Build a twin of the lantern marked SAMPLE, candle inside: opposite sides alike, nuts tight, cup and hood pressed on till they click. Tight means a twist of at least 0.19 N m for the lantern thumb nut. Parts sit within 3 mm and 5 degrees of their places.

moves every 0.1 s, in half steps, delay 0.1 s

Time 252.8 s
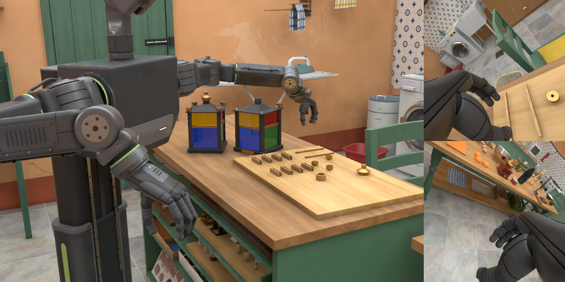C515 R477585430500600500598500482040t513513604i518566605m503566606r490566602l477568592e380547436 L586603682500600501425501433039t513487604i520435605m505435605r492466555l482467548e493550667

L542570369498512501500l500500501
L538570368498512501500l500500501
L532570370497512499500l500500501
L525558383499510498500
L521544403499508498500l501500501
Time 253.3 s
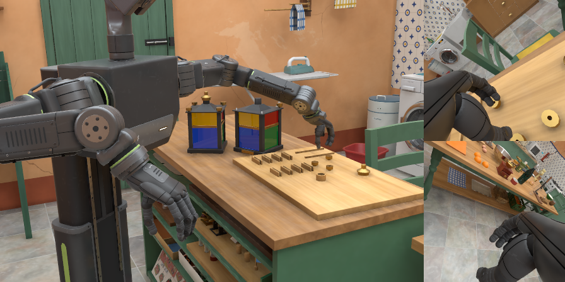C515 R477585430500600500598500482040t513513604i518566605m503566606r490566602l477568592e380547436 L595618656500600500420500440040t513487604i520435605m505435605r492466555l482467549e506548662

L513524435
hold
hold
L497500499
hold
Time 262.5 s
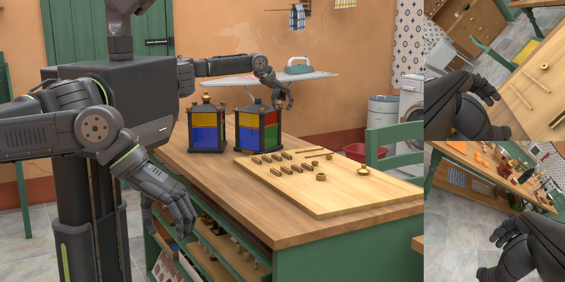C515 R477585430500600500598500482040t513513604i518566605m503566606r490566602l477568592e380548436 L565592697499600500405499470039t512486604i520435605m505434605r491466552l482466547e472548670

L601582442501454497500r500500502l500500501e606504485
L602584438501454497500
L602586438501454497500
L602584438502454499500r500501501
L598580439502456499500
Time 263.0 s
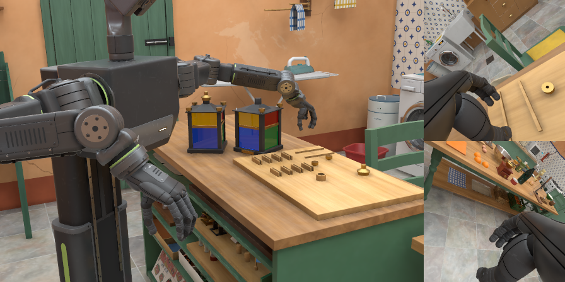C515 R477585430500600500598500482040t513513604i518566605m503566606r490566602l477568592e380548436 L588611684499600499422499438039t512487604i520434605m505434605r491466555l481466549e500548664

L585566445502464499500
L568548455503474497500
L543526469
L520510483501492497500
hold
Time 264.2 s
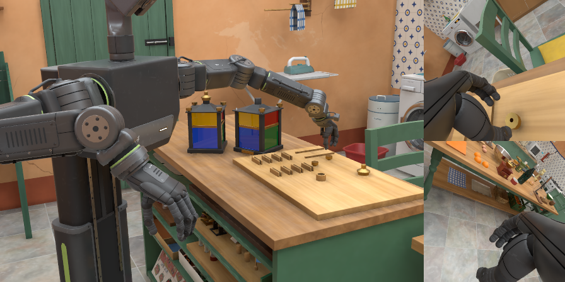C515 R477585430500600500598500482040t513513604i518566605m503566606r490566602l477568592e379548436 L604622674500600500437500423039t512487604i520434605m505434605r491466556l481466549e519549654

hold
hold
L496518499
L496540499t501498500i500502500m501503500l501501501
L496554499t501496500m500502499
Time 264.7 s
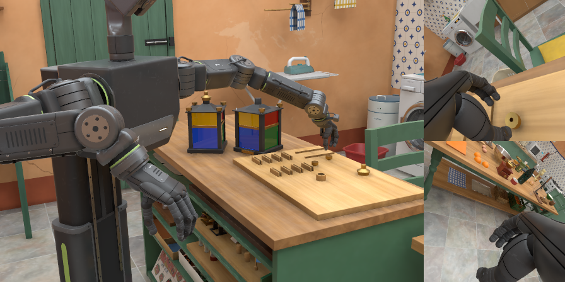C515 R477585430500600500598500482040t513513604i518566605m503566606r490566602l477568592e379548436 L604625675500600500437500423039t512486604i520435605m505435605r491467556l482466549e519550653

L499556498t500498500m500502500l501501501
L497540499t500497500i500502500m500502500
Lt500492499i500504500m500505499r500500498l500500499
L497506499500500500500t500501500i500501500m501500500r500499500l500500501
Lt500500501i500501500m500502500l500500501
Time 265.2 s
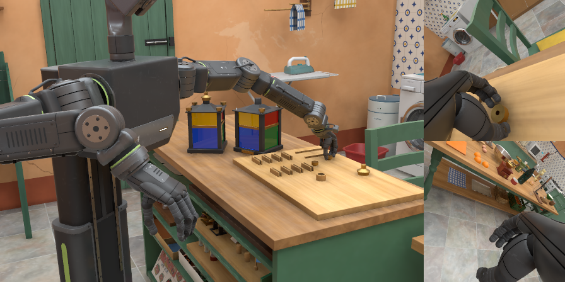C515 R477585430500600500598500482040t513513604i518566605m503566606r490566602l477568592e379548436 L604633675500600500437500423028t513480604i520439605m505439604r491466555l482467549e523552650

Lt500498501i500504501m500504501r500500501l500500501
L498498501i500504500m500504500
Lt500495500i500505500m500505500
Lt500495500i500506500m500505500
Lt500495500
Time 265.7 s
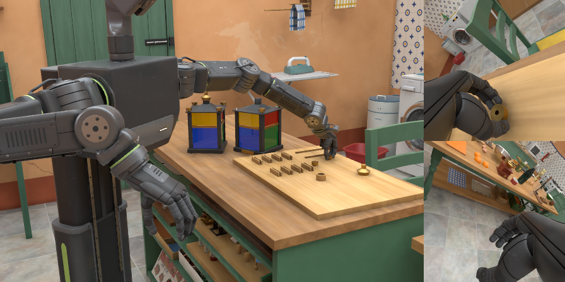C515 R477585430500600500598500482040t513513604i518566605m503566606r490566602l477568592e379548436 L604633675500600500437500423021t513478605i520444605m505444605r491466556l482467550e523552650

Lt500501500i500505500m499500500
Lt500495498i499502499m500502499r500500499
Lt501488496i499505498m500505498r500500498l500500498
Li499504498r500500497l501500498
hold
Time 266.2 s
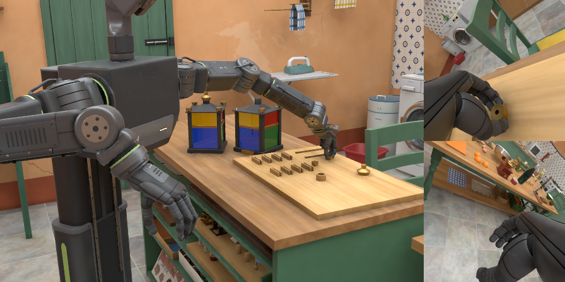C515 R477585430500600500598500482040t513513604i518566605m503566606r490566602l477568592e379548436 L604633675500600500437500423018t513476604i520445605m505446605r491466554l482467549e523552650

Li499506498m500505498r500500498l501499498
Lr500500498l501500498
L497490499r500500498l500500498
L497480499t501489497r500500498l500500498
L497464499m500506498r500500498l500500498
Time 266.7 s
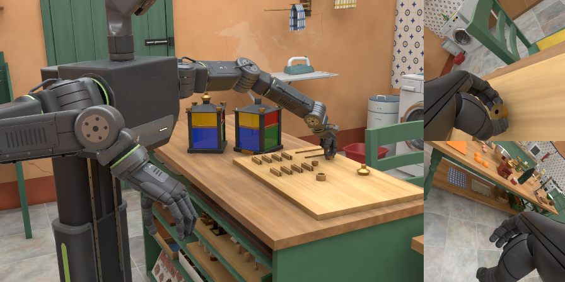C515 R477585430500600500598500482040t513513604i518566605m503566606r490566602l477568592e379548436 L604632675500600500437500423017t513476604i520445605m505446605r492467551l482467546e523552650

L498446501i499507498r500500498
L496446501t501488497r500499498l500499498
L496460499r500499498
hold
L498492501t502487496r500499499l500499499
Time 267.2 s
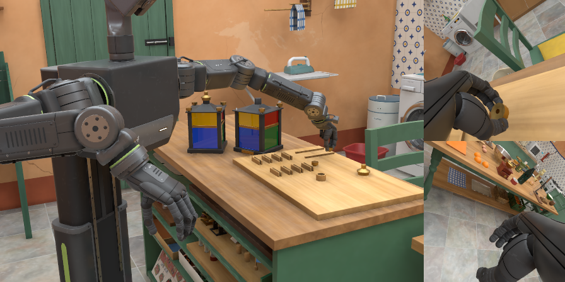C515 R477585430500600500598500482040t513513604i518566605m503566606r490566602l477568592e379548436 L603624675500600500436500423017t513476604i520445605m506447605r492466548l482466544e519550654

hold
Li499508498
L495494504r500499499
L485474519t501486496m499506498
L473450540
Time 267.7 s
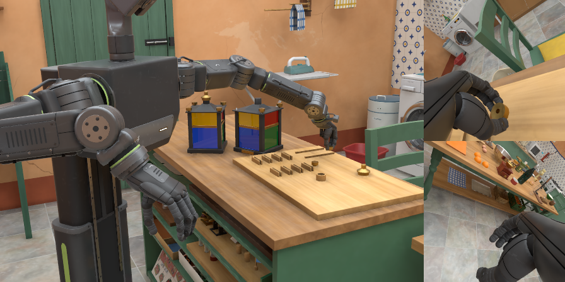C515 R477585430500600500598500482040t513513604i518566605m503566606r490566602l477568592e379548436 L603623675500600500437500423017t513475604i520445605m505447605r492464547l482465543e518549654

L456426567500494500500
L444410587500488500500
Re503500501 L432404602500482500500e427500540
L424402609500480500500e426504536
L416406611500478500500e428510531
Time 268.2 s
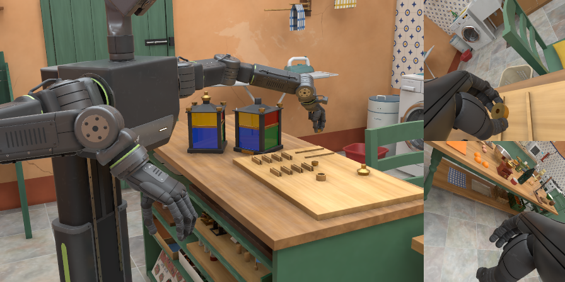C515 R477585430500600500598500482040t513513604i518566605m503566606r490566602l477568592e379548436 L594608690500600500442500419016t513475604i520445605m505447605r492464547l482465543e508548661

L410410611500478500500
L406416612500476500500
L404420613500476500500
L404424613501476502500
L404428613501476502500
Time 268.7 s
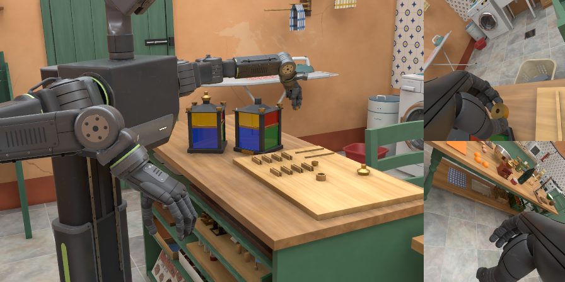C515 R477585430500600500598500482040t513513604i518566605m503566606r490566602l477568592e380547436 L576590712500600499455500411016t513475604i520445605m505447605r492464547l482465543e495549666

L400436614503474501500
L396446615502474499500
L391456617502474499500
L390468615502474499500
L395494605503478501500
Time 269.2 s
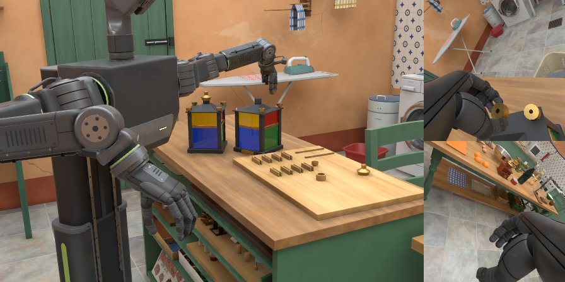C515 R477585430500600500598500482040t513513604i518566605m503566606r490566602l477568592e380547436 L556579736500600499471499404016t513475604i520445605m505447605r492464547l482465543e490546668

L409520588503484501500
L439540558503490501500
L467548529
L488536508
L496520501
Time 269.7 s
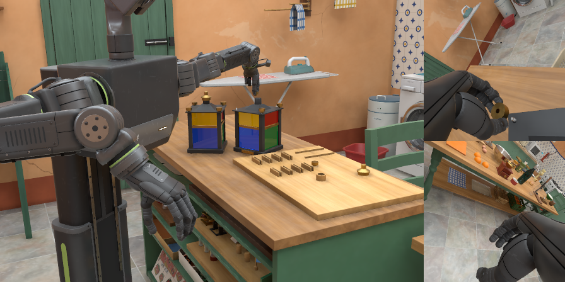C515 R477585430500600500598500482040t513513604i518566605m503566606r490566602l477568592e379547436 L542584750500600500480500402016t513475604i520445605m505447605r492464547l482465543e491546667

hold
hold
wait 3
Lt502487496i498509497
L499496496
hold
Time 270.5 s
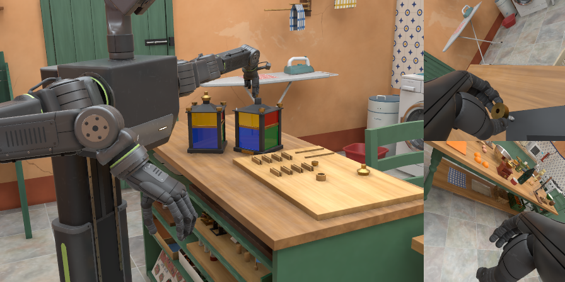C515 R477585430500600500598500482040t513513604i518566605m503566606r490566602l477568592e380547436 L542586750500600500480500402016t513475604i520445605m505447605r492464547l482465543e491547667

hold
hold
hold
L496508501
L495516504
L495522504
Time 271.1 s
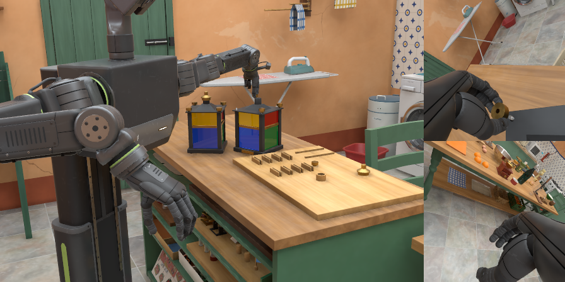C515 R477585430500600500598500482040t513513604i518566605m503566606r490566602l477568592e380547436 L542586750500600500480500402016t513475604i520445605m505448605r492464547l482465543e491548667

L497522503
L498520501
L498516501
L496514501
L496512501
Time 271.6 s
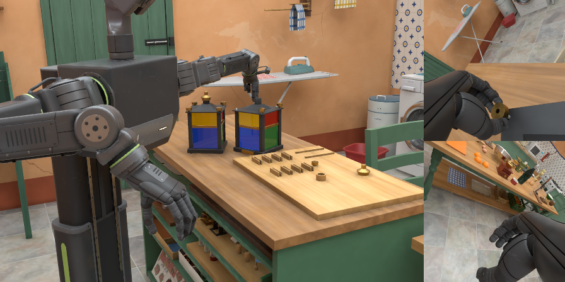C515 R477585430500600500598500482040t513513604i518566605m503566606r490566602l477568592e380547436 L541591750500600500480500402016t513475604i520445605m505448605r492464547l482465543e491550667

L498510501
L497508499
hold
hold
L498502501t500486496m500503498
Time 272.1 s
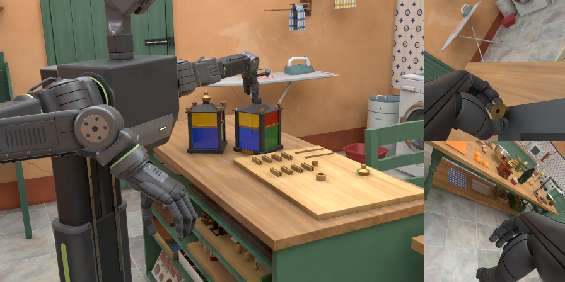C515 R477585430500600500598500482040t513513604i518566605m503566606r490566602l477568592e380547436 L541592750500600500480500402016t513476604i519445605m505448604r492464547l482465543e492550667

hold
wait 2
L498500501t500493498i500504499m500502499
L496498501t501500500i500501500m500501500
Lt500501500i500499500m500499500
L497492499t500501500i500498500m500498500
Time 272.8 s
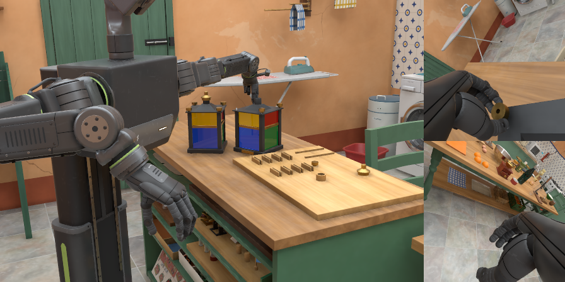C515 R477585430500600500598500482040t513513604i518566605m503566606r490566602l477568592e380547436 L541592751500600500480500402019t514477604i520445605m505448604r492464547l482465543e492550667

L503466491t499501500i500498500m500497500
L514440477t500502500i500497500m500497500
L534426449500502500500t500507500i500493500m500492501r500500502l500502502
L555428417500504500500t500503500i500498500m500496501r500501503l500501502
L573452388500506500500t500507500i500494500m501492501r500501506l501502505e463474510
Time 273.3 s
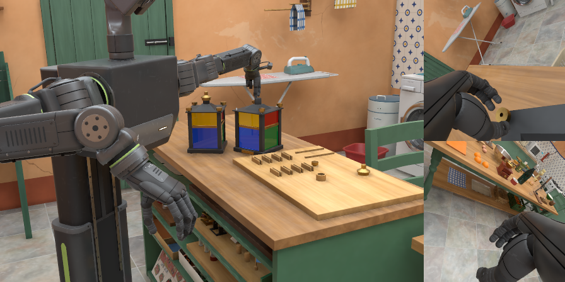C515 R477585430500600500598500482040t513513604i518566605m503566606r490566602l477568592e380547436 L544584746500600500480500402029t513482604i520439605m505441604r492464548l482466544e489548668

Re499496498 L582480369500508500500r500501505l500500503e466458507
L581512359500510500500m500495500l500500502e475442502
L579532355498512501500m500498500l500500501e497436497
L573548355496512501500m500499500r500501502l501501503e508452493
L567558357496512501500e521476493
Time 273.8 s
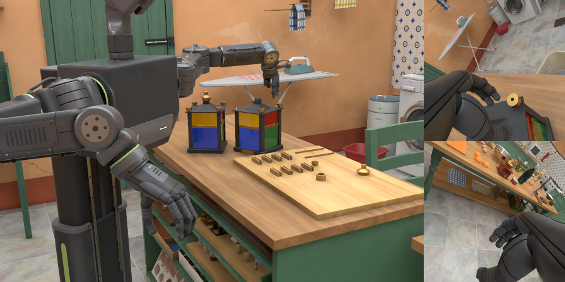C515 R477585430500600500598500482040t513513604i518566605m503566606r490566602l477568592e380548436 L562583718500600502473502404039t513487604i520435605m505435605r492466554l482467548e484537668

L566566359496512499500e532500494
L565572362496512499500
L562576365497510499500
L558578366498510501500
L554580367498510501500
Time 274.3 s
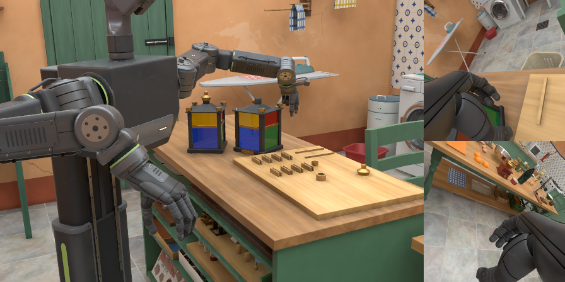C515 R477585430500600500598500482040t513513604i518566605m503566606r490566602l477568592e380548436 L576598690500600501466501406040t513487604i520435605m505435605r492467555l482468550e493538667

L552582368498512501500
L548588367498510501500
L541592373500510500500
L534588390
L525576414499506498500
